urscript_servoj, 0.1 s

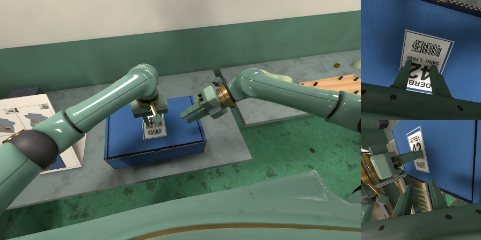R joints 44 52 -65 107 120 -54 43, 387 -97 197, 0 83 -56, 0 -56 -83, 32. L joints 54 9 -69 81 91 -118 103, 437 17 128, 0 0 -100, 1 100 0, 36. Torso joints 476. Base. Head -12 57. Camera 95 -14 650, 53 -11 -84, -20 -98 0
servoj([0.7737, 0.9120, -1.1344, 1.8728, 2.0993, -0.9419, 0.7470]) # right
rq_move(181) # right
servoj([0.9495, 0.1573, -1.1988, 1.4193, 1.5886, -2.0654, 1.7913]) # left
rq_move(171) # left
set_torso([0.476])
set_base([0.000, 0.000, 0.0000])
set_head([-0.2023, 0.9997])

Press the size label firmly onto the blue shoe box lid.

servoj([0.7741, 0.9123, -1.1343, 1.8737, 2.0993, -0.9420, 0.7479]) # right
servoj([0.9551, 0.1579, -1.1990, 1.4227, 1.5990, -2.0725, 1.7983]) # left
set_base([0.000, 0.000, -0.0001])
set_head([-0.2046, 0.9982])
